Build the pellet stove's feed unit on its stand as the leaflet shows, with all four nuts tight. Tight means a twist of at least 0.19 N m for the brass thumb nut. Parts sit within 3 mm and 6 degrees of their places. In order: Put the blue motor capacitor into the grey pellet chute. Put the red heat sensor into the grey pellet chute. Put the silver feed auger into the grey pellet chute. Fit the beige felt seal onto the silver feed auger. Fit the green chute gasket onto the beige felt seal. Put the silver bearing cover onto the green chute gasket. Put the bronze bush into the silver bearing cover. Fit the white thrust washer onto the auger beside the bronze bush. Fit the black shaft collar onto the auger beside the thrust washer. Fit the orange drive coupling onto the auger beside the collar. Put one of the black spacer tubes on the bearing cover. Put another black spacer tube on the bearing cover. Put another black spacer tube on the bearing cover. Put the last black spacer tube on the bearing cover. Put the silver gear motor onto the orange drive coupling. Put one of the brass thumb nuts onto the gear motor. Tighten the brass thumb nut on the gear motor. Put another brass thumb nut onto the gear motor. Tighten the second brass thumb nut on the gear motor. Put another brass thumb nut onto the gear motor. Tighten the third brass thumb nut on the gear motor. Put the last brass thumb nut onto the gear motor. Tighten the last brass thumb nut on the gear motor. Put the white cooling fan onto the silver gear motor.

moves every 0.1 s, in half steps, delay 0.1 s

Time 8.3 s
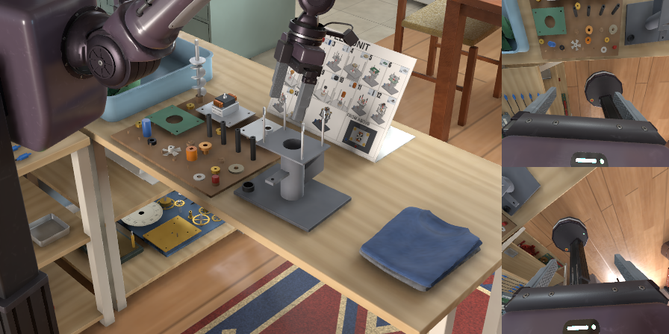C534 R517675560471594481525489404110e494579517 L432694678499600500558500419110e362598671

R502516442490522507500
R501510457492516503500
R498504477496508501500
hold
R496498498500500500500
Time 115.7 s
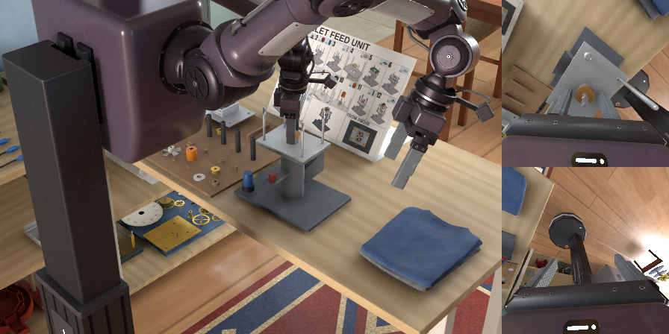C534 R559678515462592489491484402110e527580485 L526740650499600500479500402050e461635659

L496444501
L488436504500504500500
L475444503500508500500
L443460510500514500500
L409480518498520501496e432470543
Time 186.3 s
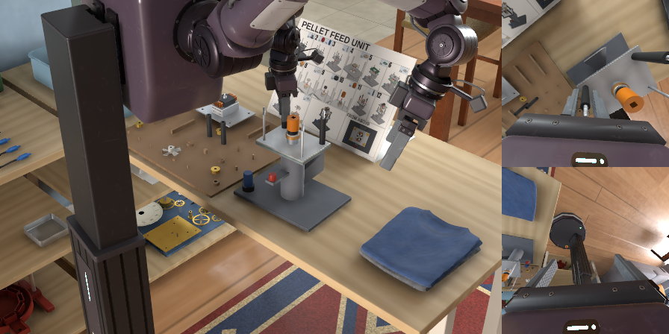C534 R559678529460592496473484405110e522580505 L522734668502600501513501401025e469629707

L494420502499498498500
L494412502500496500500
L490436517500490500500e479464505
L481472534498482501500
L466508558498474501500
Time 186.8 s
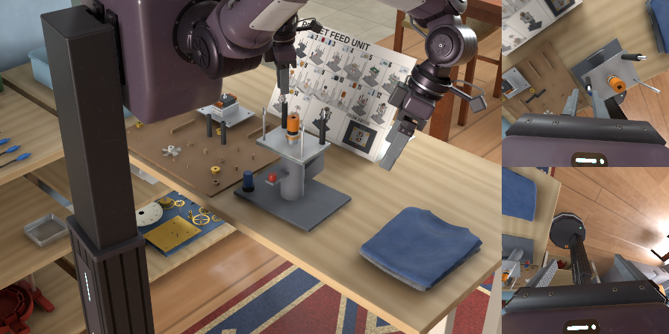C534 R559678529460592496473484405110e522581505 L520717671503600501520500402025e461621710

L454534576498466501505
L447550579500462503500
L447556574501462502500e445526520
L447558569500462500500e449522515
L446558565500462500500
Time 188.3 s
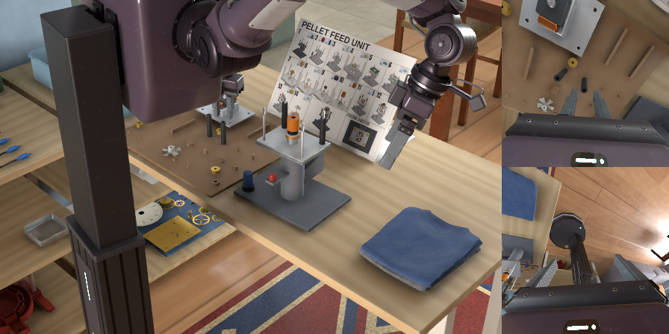C534 R558678529460592496473484405110e522580505 L481763716500600499591500460030e426643718

L499498498
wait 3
L499498498
L500498497
hold
hold
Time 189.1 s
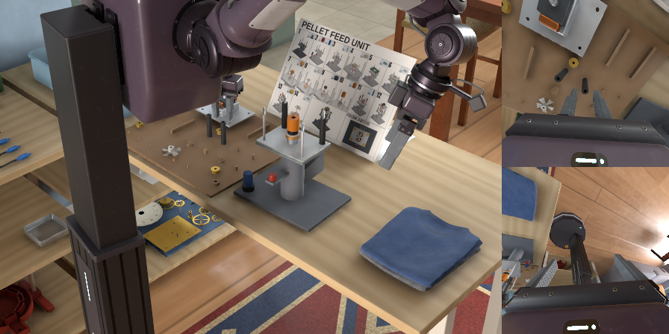C534 R558678529460592496473484405110e522580505 L482763715500600499591500460030e426643718

L499500498
hold
L497512500
L496532501
L496548501
L497554500
L499546498e517530493
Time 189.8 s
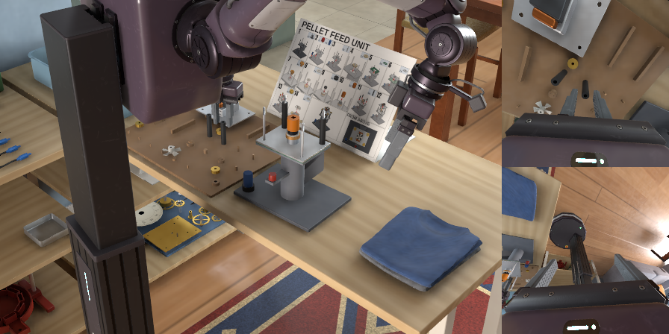C534 R558678529460592496473484405110e522580505 L481771716500600499591500460030e431648717

L500530500e510528493
L497516500e504518495
hold
hold
hold
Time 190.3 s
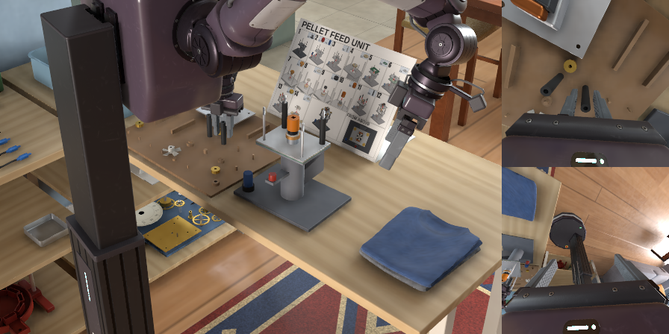C534 R558678529460592496473484405110e523580505 L481777715500600499591500460030e431651716

L498500501502500499477
hold
hold
L499498498
hold
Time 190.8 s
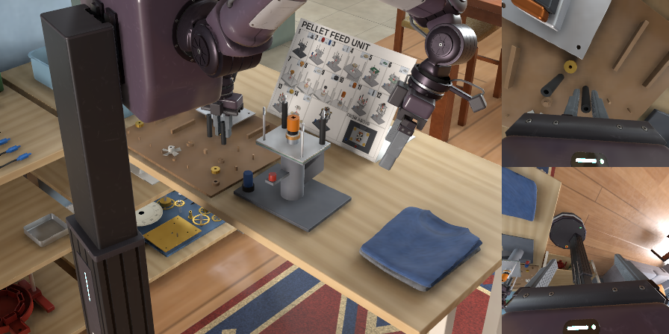C534 R558678529460592496473484405110e523580505 L481778716500600500591499460013e431651716

hold
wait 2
L499476498
L500450497500502500500
L504428489498512501500
L512414476500522500500
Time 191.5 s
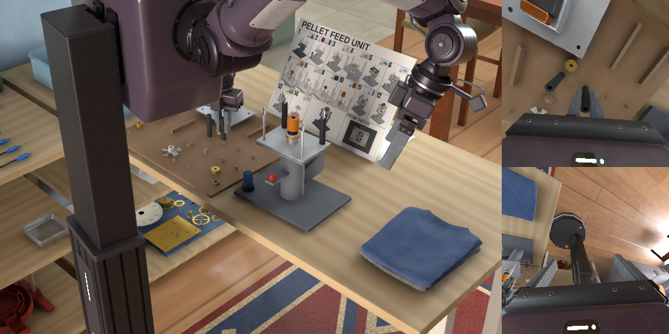C534 R558678529460592496473484405110e523580505 L482770715500600500591499458013e427647717

L523410461501528502500
L532414446500532503500e512468506
L538418437500534500500e528470504
L542424432500534500500
L542432429500534500500
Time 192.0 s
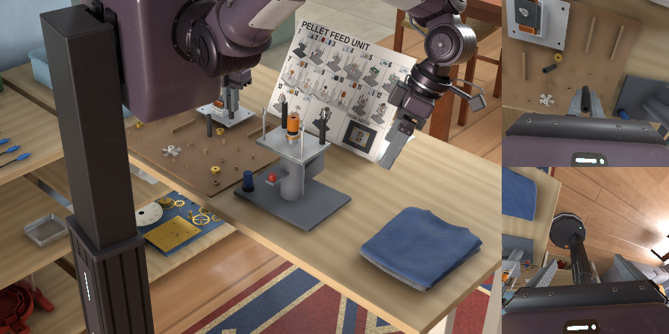C534 R559678529460592496473484405110e523580505 L490747702500600500575500434013e429639718

L544434428498534501500
L543436426498532501500
L544436425500532500500
L546440424500534500500e578474487
Re505502504 L545442420500534500500e589454479
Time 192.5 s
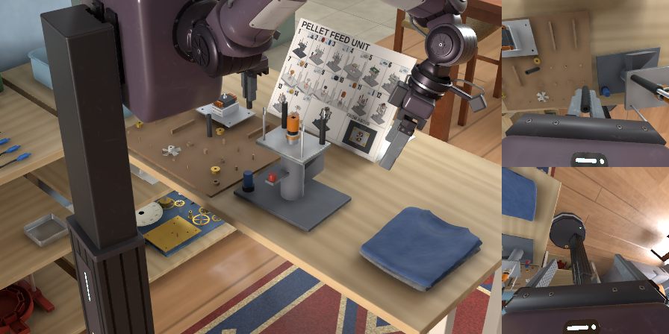C534 R559678529460592496473484405110e523580505 L503729682500600500551500414013e445634717

L545444417500532500500e593442468
L547448416500532500500e592432459
L547450416500534500500e589434449
L547454416500534500500e581456448
L544460415499532498500e571474448
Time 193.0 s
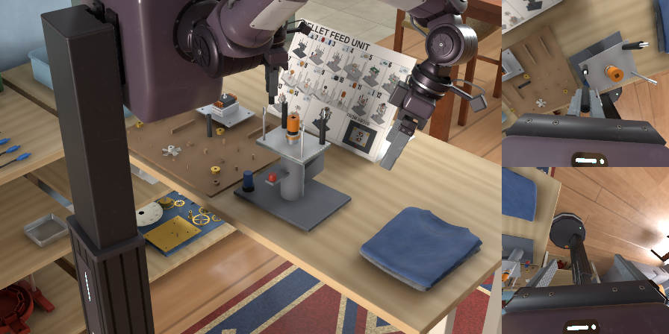C534 R559678529460592496473484405110e522580505 L517715659500600501521501402013e469618705

L542466419499530498500e565462440
L538476427500526500500e561464435
L533488433500524500500e553482441
L526498444499520498500
L518506457499516498500
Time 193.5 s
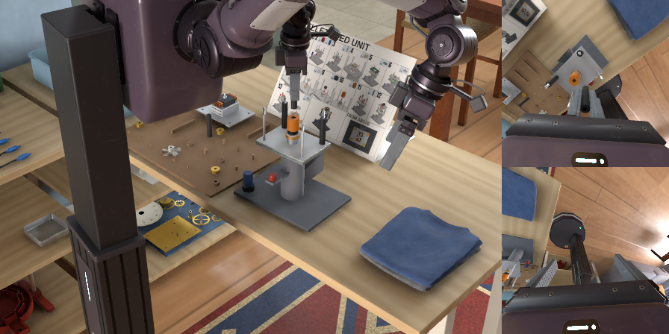C534 R559678529460592496473484405110e522580505 L528709639500600501495501400013e484611690

L510512470499512498500
L506512481500508500500
L501506492
hold
hold
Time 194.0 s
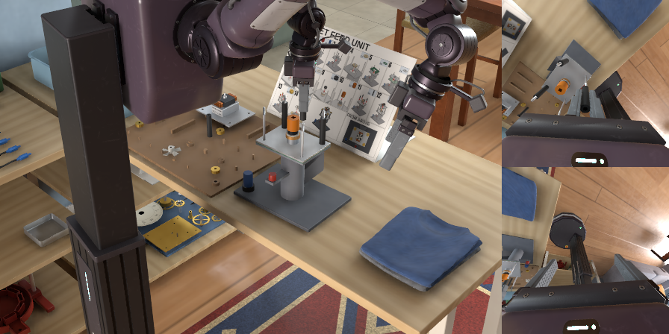C534 R559678529460592496473484405110e522580505 L531711632500600500487500401013e488613686

hold
hold
L494500502
L495500504
L495498504
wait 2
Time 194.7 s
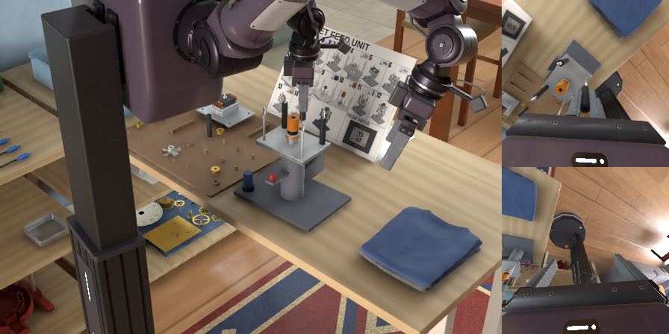C534 R559678529460592496473484405110e522580505 L531711633500600500487500401013e488613687

hold
L497502500
L496504498499502498500
L494506499
L494506499
L497506500
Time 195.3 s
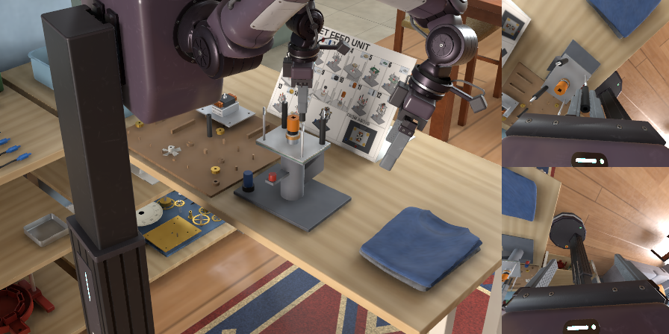C534 R559678529460592496473484405110e522580505 L530712633500600500486500401013e488614687

L497506500
L497504500
L499504498
L500504500
L497504502
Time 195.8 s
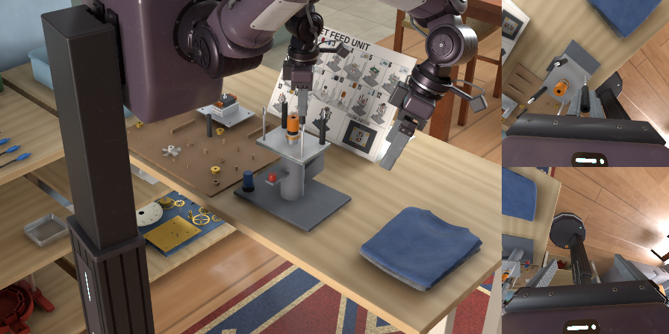C534 R559678529460592496473484405110e522580505 L531714632500600500486500401013e489615686

L495502504
L494502505
L492504503
L491504502
L493502500
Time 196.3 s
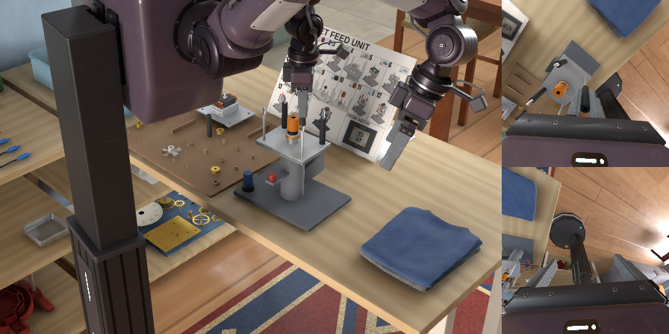C534 R559678529460592496473484405110e522580505 L530715632501600499486500401013e488615687

L494502499
L494502499
L496502501
hold
L494500502
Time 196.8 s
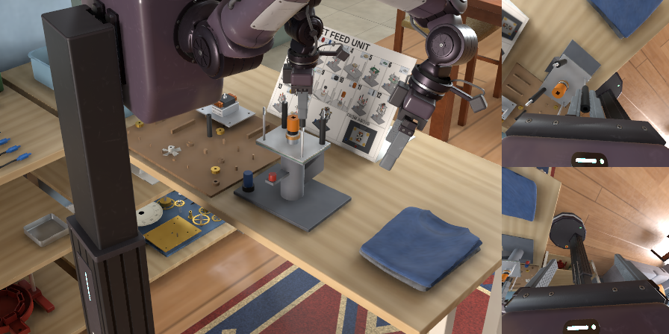C534 R559678529460592496473484405110e522580505 L531716632501600500486500401013e489616687

hold
hold
L494518502
L494538502
L496556501
L498562501
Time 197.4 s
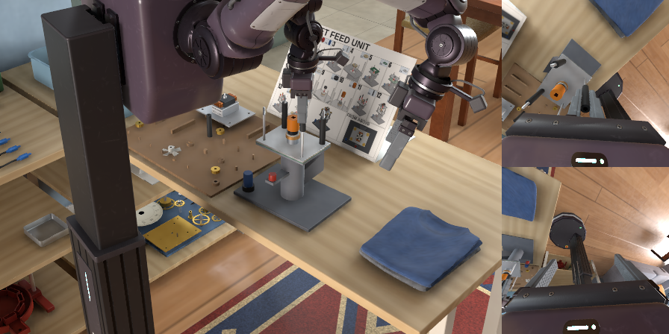C534 R559678529460592496473484405110e522580505 L530721632501600500486500401013e490620686

L497558500
L496546501e510526487
L496534501
L496522501
L496514501
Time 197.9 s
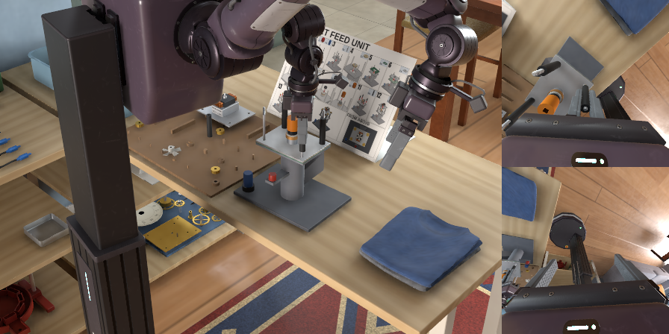C534 R559678529460592496473484405110e522580505 L531734632500600500486500401013e492627684

L496510501
L494508502
L494506502
hold
L494500502500500500500
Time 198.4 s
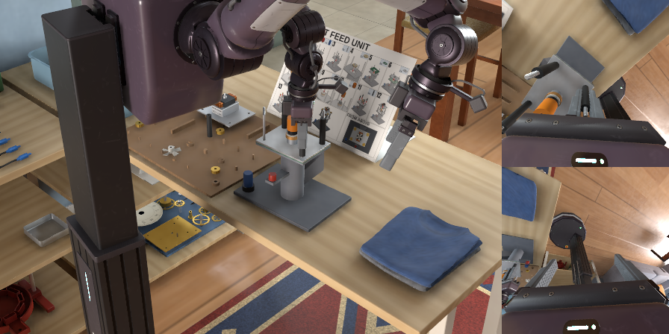C534 R559678529460592496473484405110e522580505 L531736632500600500486500401013e493628684

hold
hold
L496498501
hold
hold
hold
L496498501500500500515
L496498501500500500512
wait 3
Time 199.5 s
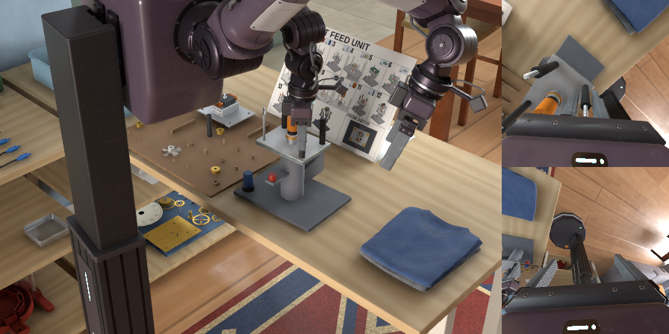C534 R559678529460592496473484405110e522580505 L530736632500600500486500401025e493628684

hold
hold
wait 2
L497474502
L494446502
L494422502
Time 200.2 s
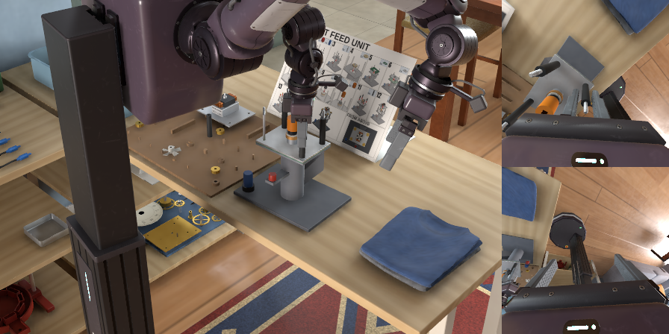C534 R559678529460592496473484405110e522580505 L530730632500600500486500401025e491625685

L494410502500498500500e484448509
L488418514500494500500e477450517
L478438531500492500505
L464462559500488500500
L452482580500486500500
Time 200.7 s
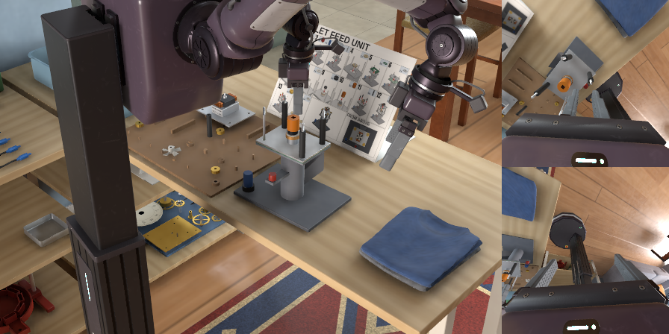C534 R559678529460592496473485405110e522580505 L526712639501600500493500400025e483614693

L445500593500486500500e429496562
L443512592498486501500e426502557
L444520589500484503500e426508552
L447526589501484502500
L448532588502486499500
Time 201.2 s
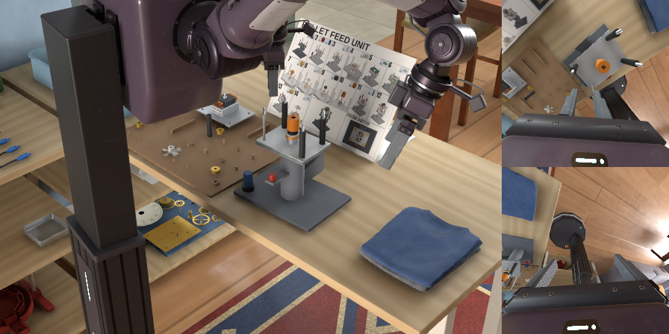C534 R559678529460592496473484405110e522580505 L512715664500600500507500400030e461615709

L448538588500486500500
L448540588500486500500
L450542587500486500500
L450546584500484500500
L451548581501484502500e435538513
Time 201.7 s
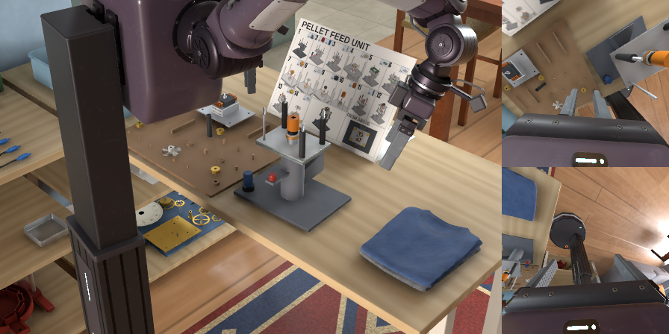C534 R558678529460592496473484405110e522580505 L498727688500600499521499402030e439623717

L452550580501486502500e433548510
L452552580502486499500e441538504
L453556577502484499500e448530501
Re505502504 L453558574500484500500e459532498
L451560571500486500500
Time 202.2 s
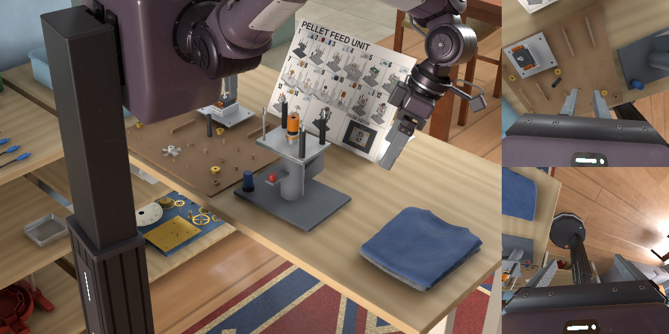C534 R558678529460592496473484405110e522581505 L485742710499600499535499406030e423634718

L453562567502486499500
L452566560502486499500
L452564553500486500500
L459554538500488500500e492526496
L469540525502492499500e496518498
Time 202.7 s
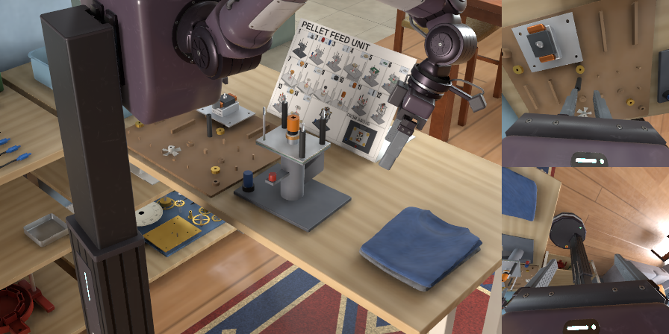C534 R558677529460592496473484405110e522580505 L473760725499600499546499411030e418640717

L481522511502496499500e499510498
Le503504500
hold
hold
hold
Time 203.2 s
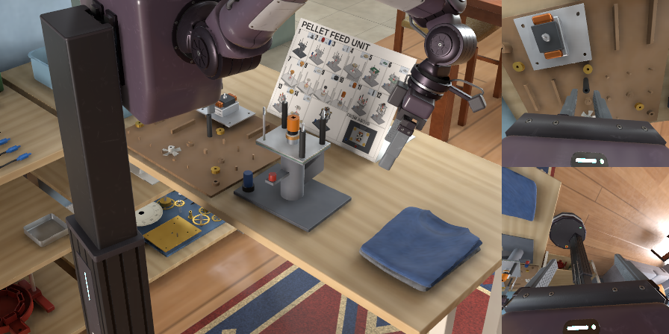C534 R558678529460592496473484405110e522581505 L471763727500600499548500412030e418641717

hold
hold
L499500496
hold
L500498497
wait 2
L499522498
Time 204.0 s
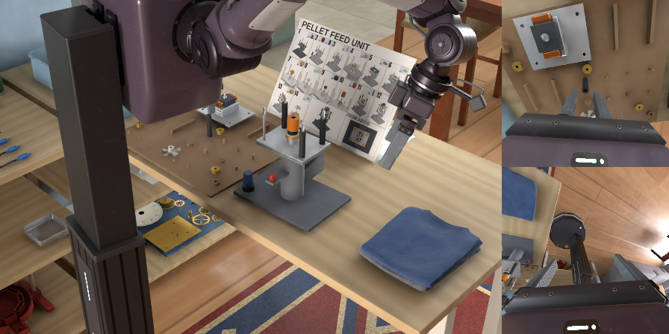C534 R558678529460592496473484405110e522581505 L471763726500600499548500412030e418641717

L499546498
L500554500
L500550500
L499538498
L499524498
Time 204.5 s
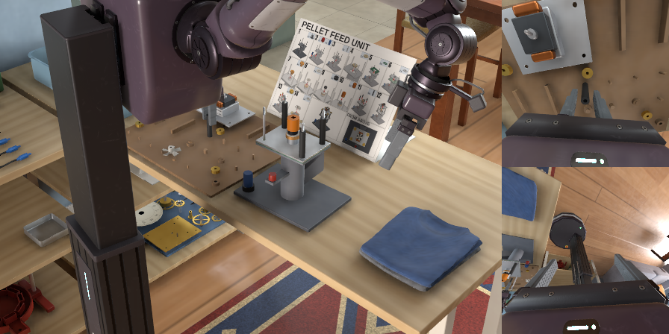C534 R559678529460592496473484405110e522581505 L471775726499600499548500412030e425647717

L500510500
hold
L497498500
L497498500500500500477
hold
hold
